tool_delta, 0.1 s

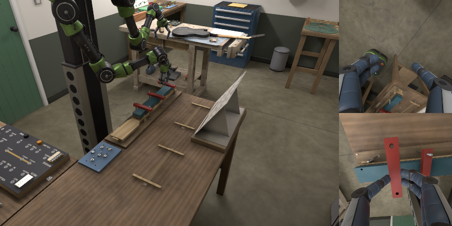R -15 772 1473, 0 100 0, -49 0 -87, 18, tips 0 -18 144, 12 17 146, -12 17 146. L -49 641 2027, 0 100 0, 100 0 2, 71, tips 0 45 145, 12 -43 146, -12 -44 146. Base. Camera 1787, 1 57 82, 100 -2 0

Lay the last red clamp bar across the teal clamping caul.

R499501499500500500485t500521491i500478490m500480491 L500499500500500500500t500501499i500500500m500500500 B479528500
